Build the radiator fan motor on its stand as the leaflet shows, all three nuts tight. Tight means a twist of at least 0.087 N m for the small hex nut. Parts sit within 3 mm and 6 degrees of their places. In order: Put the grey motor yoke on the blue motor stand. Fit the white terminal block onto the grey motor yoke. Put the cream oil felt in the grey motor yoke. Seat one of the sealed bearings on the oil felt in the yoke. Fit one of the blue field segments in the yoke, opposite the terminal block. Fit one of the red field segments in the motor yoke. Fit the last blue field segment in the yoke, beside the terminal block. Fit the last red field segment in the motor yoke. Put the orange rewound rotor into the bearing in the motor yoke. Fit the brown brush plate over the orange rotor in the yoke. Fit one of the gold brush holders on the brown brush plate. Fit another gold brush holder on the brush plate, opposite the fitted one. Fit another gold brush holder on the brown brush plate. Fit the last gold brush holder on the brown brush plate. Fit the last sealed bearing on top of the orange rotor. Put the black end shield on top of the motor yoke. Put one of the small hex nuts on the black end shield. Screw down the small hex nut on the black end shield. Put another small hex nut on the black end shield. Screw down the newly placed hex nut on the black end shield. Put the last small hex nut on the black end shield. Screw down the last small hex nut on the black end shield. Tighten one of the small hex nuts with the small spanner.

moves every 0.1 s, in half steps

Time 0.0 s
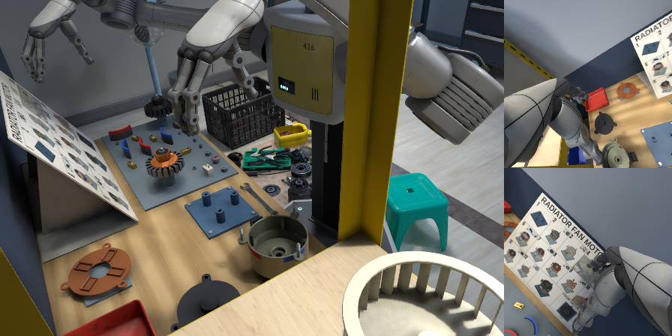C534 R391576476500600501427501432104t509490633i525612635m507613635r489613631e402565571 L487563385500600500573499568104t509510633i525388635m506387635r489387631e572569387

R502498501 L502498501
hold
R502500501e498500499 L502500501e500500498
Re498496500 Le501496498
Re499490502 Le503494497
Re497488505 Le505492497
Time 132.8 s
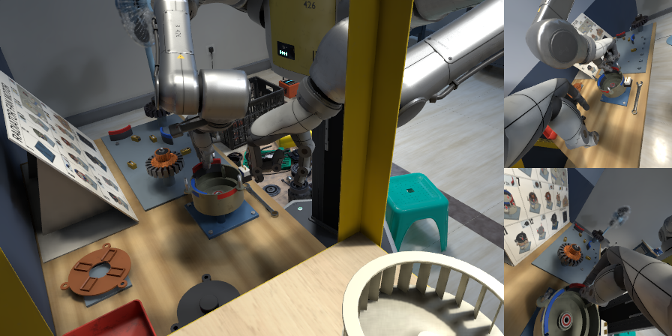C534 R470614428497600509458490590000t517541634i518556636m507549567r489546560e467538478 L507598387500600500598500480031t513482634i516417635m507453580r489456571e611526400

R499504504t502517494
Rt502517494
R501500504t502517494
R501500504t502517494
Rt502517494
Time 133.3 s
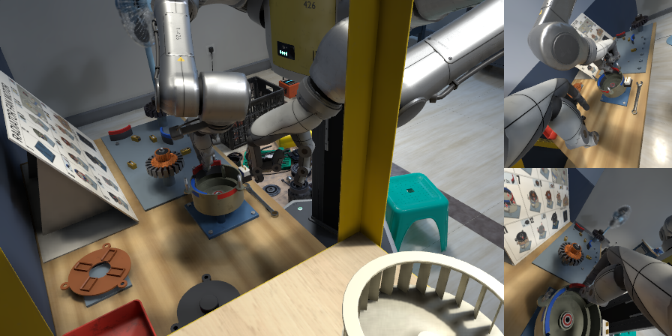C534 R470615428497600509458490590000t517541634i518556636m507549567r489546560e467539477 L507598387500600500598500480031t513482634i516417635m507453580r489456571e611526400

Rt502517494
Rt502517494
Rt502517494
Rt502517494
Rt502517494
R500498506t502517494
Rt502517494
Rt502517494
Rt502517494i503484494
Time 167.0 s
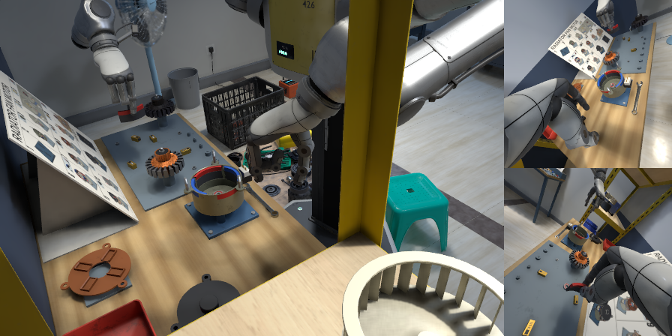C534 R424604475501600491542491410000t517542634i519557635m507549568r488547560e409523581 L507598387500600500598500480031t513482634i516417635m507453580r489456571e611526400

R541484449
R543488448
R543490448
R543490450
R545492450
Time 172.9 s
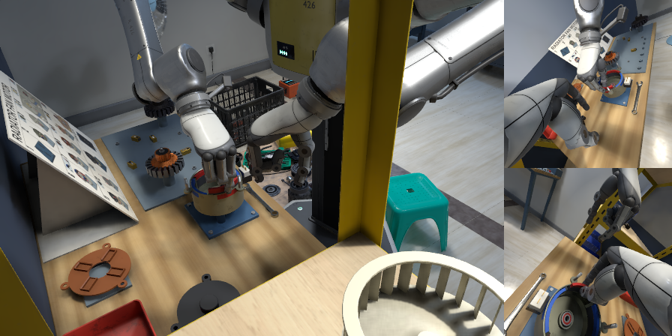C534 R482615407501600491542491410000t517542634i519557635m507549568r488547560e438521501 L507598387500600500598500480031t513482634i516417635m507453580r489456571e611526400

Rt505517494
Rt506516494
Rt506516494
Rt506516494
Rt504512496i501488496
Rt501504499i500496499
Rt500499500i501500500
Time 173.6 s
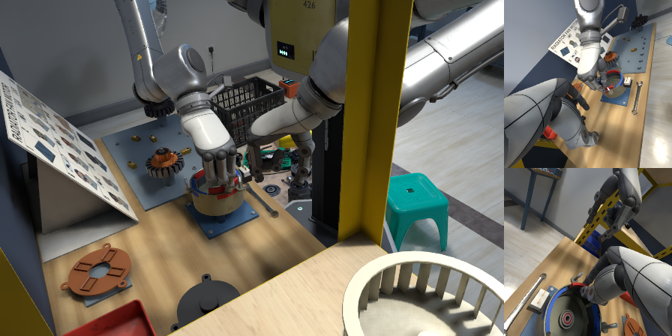C534 R482615407501600491542491410000t517542634i518558636m507549568r488547560e438521501 L507598387500600500598500480031t513482634i516417635m507453580r489456571e611526400

Ri501500500
Ri500501500
Rt500500499
Rt500498499i500503499
Rt499494500i499508499m500499503r500499503
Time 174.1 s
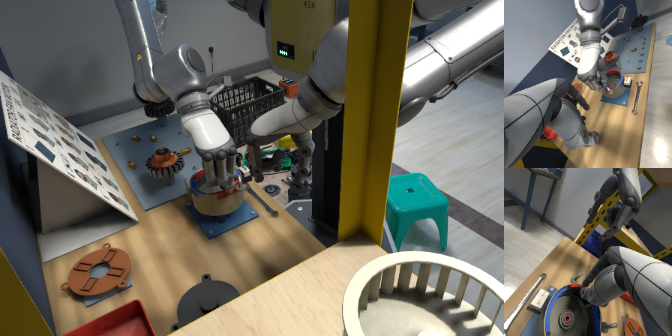C534 R482615407501600491542491410000t517540633i519559636m507549568r488547560e438521501 L507598387500600500598500480031t513482634i516417635m507453580r489456571e611526400

Rm500498505r501497506
Rt499497501i498505500m500499508r501497507
Rm500500505r500498507
Rm500500503r500500505
Rm500500502
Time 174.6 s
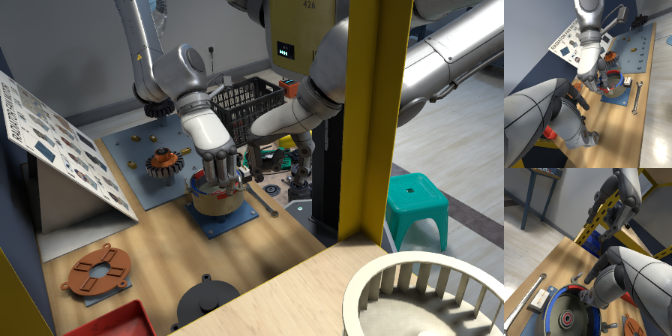C534 R482615407501600491542491410006t516535634i517567635m507547576r489543569e438521501 L507598387500600500598500480031t513482634i516417635m507453580r489456571e611526400

R499494502m500500502r500500502
R499492502m500500502
Rm500500502
Rm500500502
Rm500500502
hold
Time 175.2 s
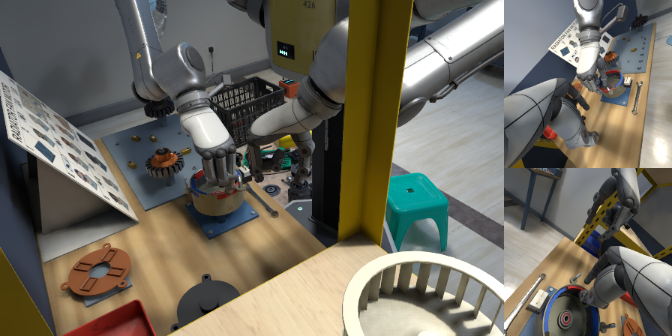C534 R482614407501600491542491410006t516535634i517567635m507547579r489543571e438520501 L507598387500600500598500480031t513482634i516417635m507453580r489456571e611526400

R501494504t500498500i500502500
R501474504504494501500t499494500i499506500
R499452502509486502500t498491500i499509500e505490503
R497450503513480503500t498489500i499511501e502496500
R493460506513478503500t498489499i500511500e499504496
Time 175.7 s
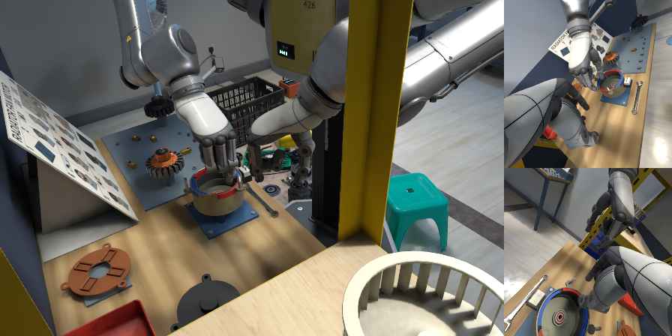C534 R482606407500600498552498415022t514525634i516577636m507547580r489543571e439518502 L507598387500600500598500480031t513482634i516417635m507453580r489456571e611526400

R489476513507474502500t499492500i500508500e486518501
R483490523502470501500t499495500e471532509
R471496534502468500500i500502500
R462496545502468500500
R452494553500466500500
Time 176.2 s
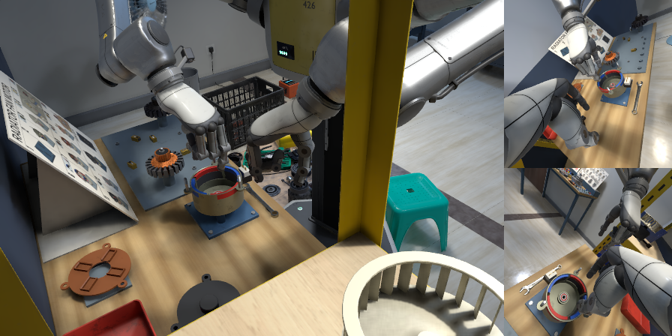C534 R474604416498600500575501433031t513518634i516583635m507547580r489543571e431523507 L507598387500600500598500480031t513482634i516417635m507453580r489456571e611526400

R447492561500466498500
R443494562501464498500
R443498560502464500500
R446502557502466500500
R450504554502466500500
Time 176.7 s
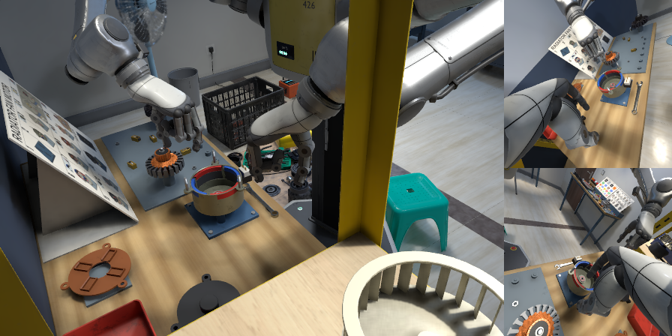C534 R459603431500600499592500461031t513518634i516583635m507547580r489543571e419529518 L507598387500600500598500480031t513482634i516417635m507453580r489456571e611526400

R455506550502466501500
R458510548502468501500
R459514543502472500500
R463516540502474500500
R466516535500476500500
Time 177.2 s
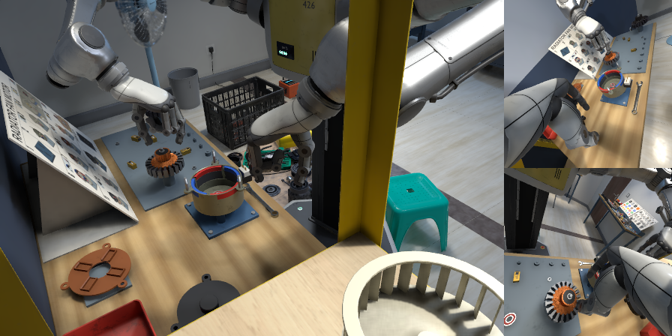C534 R448607442500600499599500488031t513518634i516583635m507547580r489543571e414534523 L507598387500600500598500480031t513482634i516417635m507453580r489456571e611526400

R470514530500480500500
R483508521502488501500
R494502510502496501500
hold
hold
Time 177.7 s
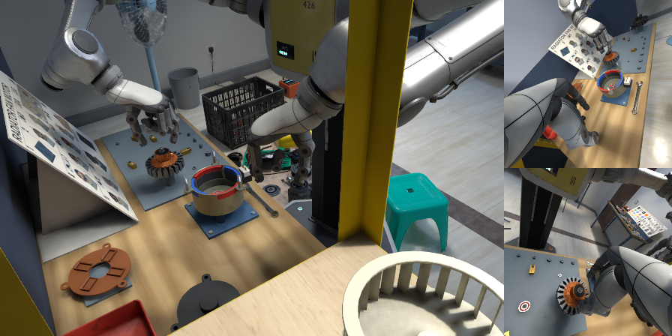C534 R445608446499600500600500496031t513518634i516583635m507547580r489543571e413536525 L507598387500600500598500480031t513482634i516417635m507453580r489456571e611526400

R500498502
Rt500497501i501505501m499500505
Rt498489501i503512502m499501522
Rt497480500i506521501m498523545
Rt496477498i506519499m500558548
Rt497482498i507516498m501561531
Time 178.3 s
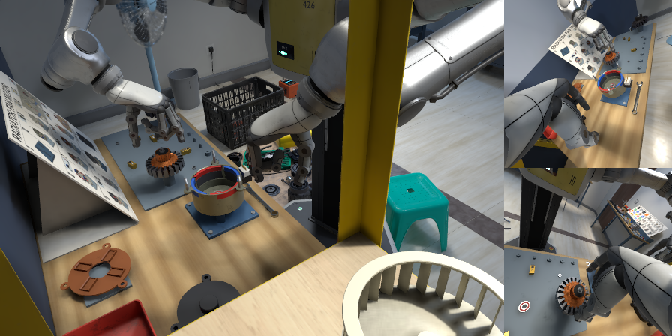C534 R444608445499600500600501496071t510499635i522604637m505568626r489543571e413536524 L507598387500600500598500480031t513482634i516417635m507453580r489456571e611526400

Ri504509498
Rm501517500
hold
Rt501504501i500497501m500498500
Rt501507501i500493501m500492500
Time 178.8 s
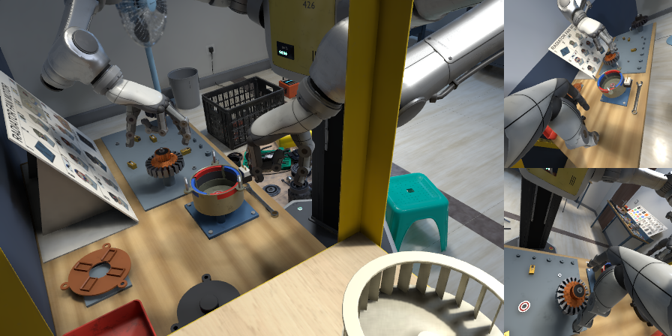C534 R445608445499600500600501496104t509490633i525612635m507611635r489543571e413536524 L507598387500600500598500480031t513482634i516417635m507453580r489456571e611526400

Rt502510501i500490501m500489500
Rt502510500i500490500m500489500
Rt502510500i500491499m500489500
Rt502510500i500491499m500489500
Rt502510500i500490500m500489500
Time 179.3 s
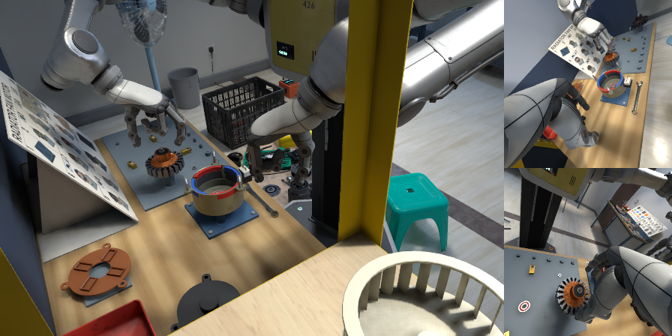C534 R444608445499600500600501496073t511506634i525596635m507594635r489543571e413536524 L507598387500600500598500480031t513482634i516417635m507453580r489456571e611526400

Rt502510500i500490500m500495500
Rt501503500i500495500m500495500
Rt501503500i500495500m500497500
Rt500499500i500499500m500499500
Rt500505500i500497500m500498500r500500499
Rt500501500i500499500m500499500r501500500
Rt500501500r501500500
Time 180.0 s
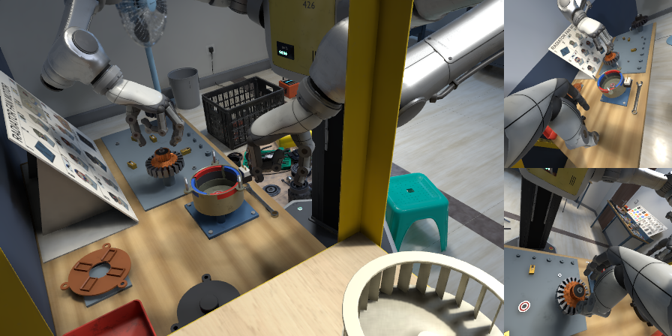C534 R444608445499600500600501496053t513516634i525585635m507585635r490543571e413536524 L507598387500600500598500480031t513482634i516417635m507453580r489456571e611526400

Rt500501500r500500501
R501504504t500501500
R503508503
R503510503
R501510504
R501512504
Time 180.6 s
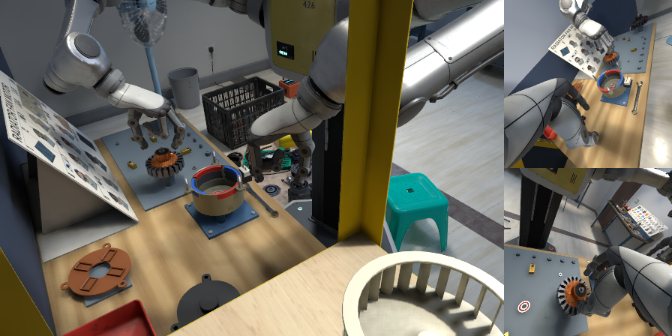C534 R445611446499600500600501496052t513517634i525585635m507585635r489543572e413537524 L507598387500600500598500480031t513482634i516417635m507453580r489456571e611526400

R501512504
R501512504
R501512504
R500512502
R500512502
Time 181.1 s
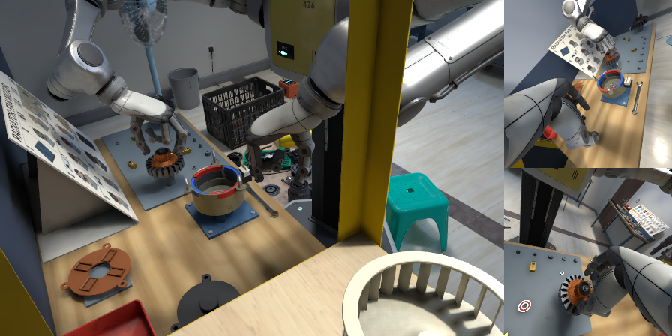C534 R445614446499600500600501496052t513517634i525585635m507585635r489543572e413540524 L507598387500600500598500480031t513482634i516417635m507453580r489456571e611526400

R501512504
R501508504
R500504502
R500500502
hold
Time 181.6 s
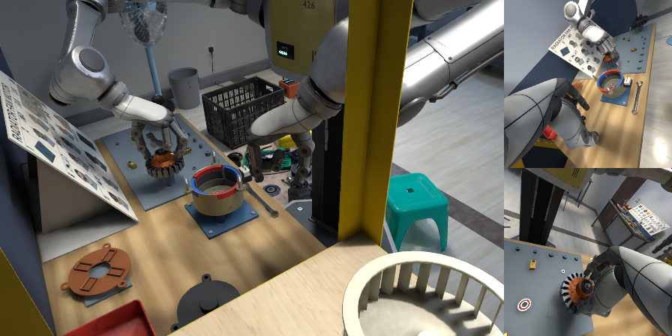C534 R445617445499600500600501496052t513517634i525585635m507585635r489543572e412541523 L507598387500600500598500480031t513482634i516417635m507453580r489456571e611526400

hold
Rt501503500i500497500m500496500
Rt501505500i500495500m500495500
Ri500495500m500495500
Rt501504500i500495500m500495500
Rt501504500i500495500m500495500
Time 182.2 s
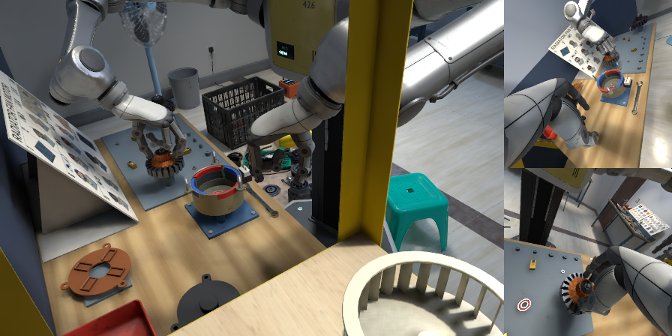C534 R445617445499600500600501496040t514522634i525578635m506578635r489543572e412541523 L507598387500600500598500480031t513482634i516417635m507453580r489456571e611526400

R501498504i500495500m500495500
Rt501504500i500495500m500495500
Rt501504500i500495500m500495500
Rt501504500i500495500m500495500
Rt500499500i500495500m500495500
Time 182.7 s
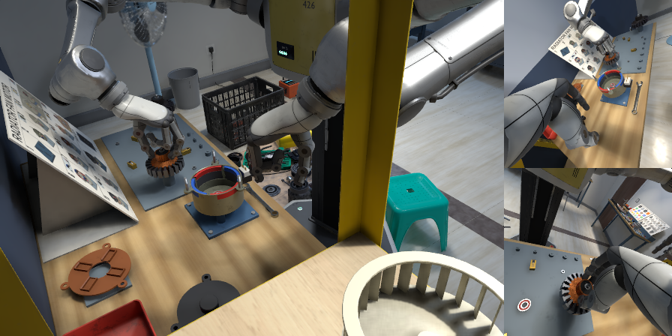C534 R445617446499600500600501496029t515526634i525571636m506571636r489543572e412541523 L507598387500600500598500480031t513482634i516417635m507453580r489456571e611526400

Rt500501500i500499500m500499500
Rt501512498i499495499m500495498r500500498
Rt502524494i499491497m500492496r500500497
Rt503530490i498487495m500487494r500500497
Rt503528490i498487495r500500497
Rt503529490i498485495m499485494r500500497
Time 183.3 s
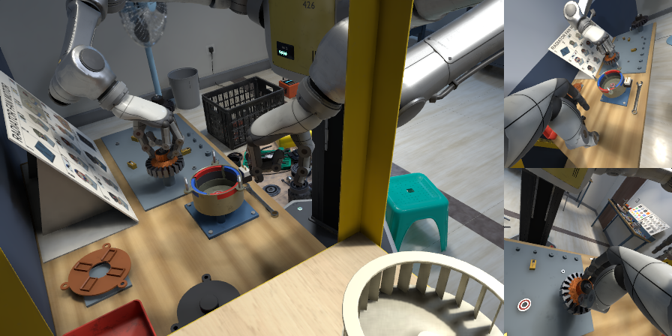C534 R445617446499600500600501496026t515528634i525570635m507570635r489543568e412541523 L507598387500600500598500480031t513482634i516417635m507453580r489456571e611526400

Rt503528491r500500497
Rt503528491r500500497
Rt503529491r500501497
Rt503529491r500501497
Rt503529491r500501497
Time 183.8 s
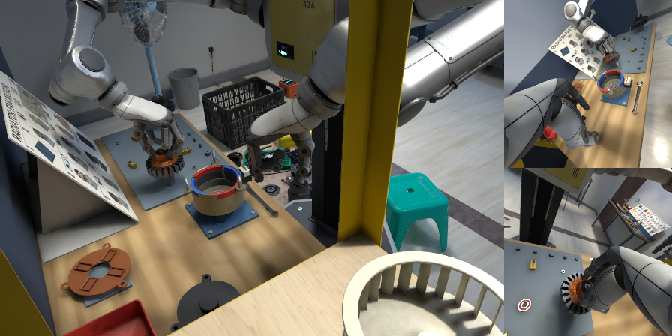C534 R445617446499600500600501496026t515528634i526570635m506569635r489544563e412541523 L507598387500600500598500480031t513482634i516417635m507453580r489456571e611526400

Rt503529490
Rt503529490r500501498
Rt503529490
Rt502529490r500502499
Rt502529490
Rt502529490
R501496504t502529490
R501490504t502529490
